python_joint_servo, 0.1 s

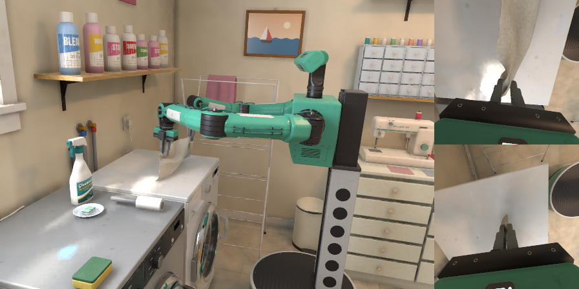R joints 80 22 -71 80 -106 100 145, 690 -101 138, 9 1 -100, -100 2 -9, 4. L joints 95 31 -95 75 91 -85 -56, 728 196 136, 9 0 -100, -98 17 -9, 18. Torso joints 617. Camera 148 1584 603, 22 -94 -27, -97 -24 4
right.servo_j([1.396, 0.393, -1.233, 1.401, -1.855, 1.746, 2.531])
right.gripper.move(0.004)
left.servo_j([1.650, 0.537, -1.652, 1.305, 1.585, -1.480, -0.972])
left.gripper.move(0.018)
torso.move(0.617)

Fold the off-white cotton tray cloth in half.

right.servo_j([1.446, 0.369, -1.227, 1.338, -1.867, 1.745, 2.482])
right.gripper.move(0.006)
left.servo_j([1.691, 0.539, -1.646, 1.293, 1.581, -1.485, -0.941])
left.gripper.move(0.009)
